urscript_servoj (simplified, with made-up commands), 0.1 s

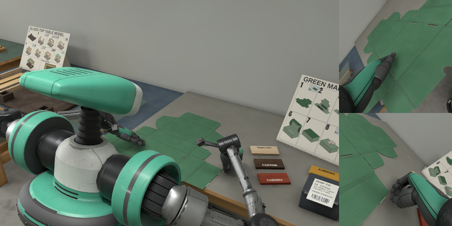R joints 51 55 -39 116 47 -70 31, 560 -197 815, 5 2 -100, 96 26 5, 4, tips 15 37 124, 24 56 125, 6 56 125, -10 40 66, -22 39 60. L joints 50 77 -43 135 61 -68 36, 437 218 807, -12 4 -99, -93 33 13, 28, tips 56 -104 74, 27 -141 100, 4 -153 103, -17 -145 97, -40 -123 85. Torso joints 155. Base. Camera -417 -610 1629, 72 50 -48, 56 -83 -2
right: servoj([0.8959, 0.9643, -0.6765, 2.0263, 0.8280, -1.2142, 0.5354])
right: rq_move(245)
right: set_thumb([0.015, 0.037, 0.124])
right: set_index([0.024, 0.056, 0.125])
right: set_middle([0.006, 0.056, 0.125])
right: set_ring([-0.010, 0.040, 0.066])
right: set_little([-0.022, 0.039, 0.060])
left: servoj([0.8695, 1.3445, -0.7542, 2.3484, 1.0671, -1.1889, 0.6262])
left: rq_move(180)
left: set_thumb([0.056, -0.104, 0.074])
left: set_index([0.027, -0.141, 0.100])
left: set_middle([0.004, -0.153, 0.103])
left: set_ring([-0.017, -0.145, 0.097])
left: set_little([-0.040, -0.123, 0.085])
set_torso([0.155])
set_base([0.000, 0.000, 0.0000])

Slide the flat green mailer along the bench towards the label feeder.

right: servoj([0.9146, 0.9607, -0.6707, 2.0317, 0.8395, -1.2405, 0.5348])
right: rq_move(233)
right: set_thumb([0.013, 0.033, 0.125])
right: set_index([0.024, 0.055, 0.125])
right: set_middle([0.006, 0.055, 0.125])
right: set_little([-0.021, 0.039, 0.060])
left: servoj([0.8907, 1.3476, -0.7374, 2.3403, 1.1105, -1.2105, 0.6035])
left: rq_move(176)
left: set_index([0.026, -0.143, 0.097])
left: set_middle([0.007, -0.156, 0.095])
left: set_little([-0.040, -0.123, 0.084])
set_base([0.000, 0.000, -0.0001])
